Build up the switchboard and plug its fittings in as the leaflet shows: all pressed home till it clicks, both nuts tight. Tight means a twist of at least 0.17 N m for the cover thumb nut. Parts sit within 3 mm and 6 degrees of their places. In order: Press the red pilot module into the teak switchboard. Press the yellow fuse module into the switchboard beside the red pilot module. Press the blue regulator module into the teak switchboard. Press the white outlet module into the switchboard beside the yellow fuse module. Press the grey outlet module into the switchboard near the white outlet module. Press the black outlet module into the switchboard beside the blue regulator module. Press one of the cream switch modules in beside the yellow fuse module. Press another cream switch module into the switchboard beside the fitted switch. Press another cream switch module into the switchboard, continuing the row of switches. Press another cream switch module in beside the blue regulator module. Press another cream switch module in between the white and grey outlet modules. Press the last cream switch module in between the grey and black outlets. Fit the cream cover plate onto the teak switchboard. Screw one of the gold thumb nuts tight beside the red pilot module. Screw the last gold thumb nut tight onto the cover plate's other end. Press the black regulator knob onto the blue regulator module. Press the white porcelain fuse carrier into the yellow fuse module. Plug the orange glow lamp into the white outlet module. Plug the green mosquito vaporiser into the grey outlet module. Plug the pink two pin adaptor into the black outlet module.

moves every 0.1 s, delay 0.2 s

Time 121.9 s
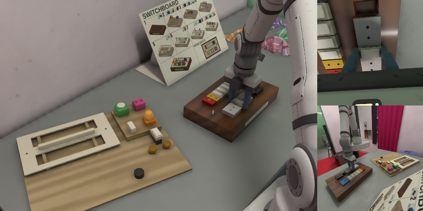C539 R566686481500600500576500435044e568556423

hold
hold
R500509499
R500506499
hold
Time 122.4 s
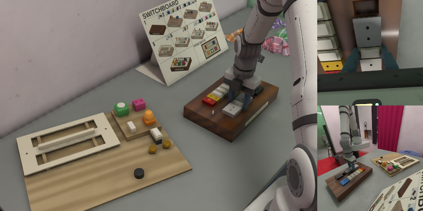C539 R566688481500600500576500435044e568557424

hold
R500505499499500500515
R500505499499500500509
R500504499
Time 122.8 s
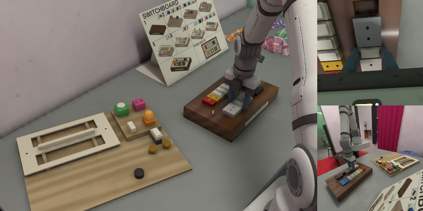C539 R566688480500600500576500435046e568557424

hold
R500503500
R500502500
R500493500
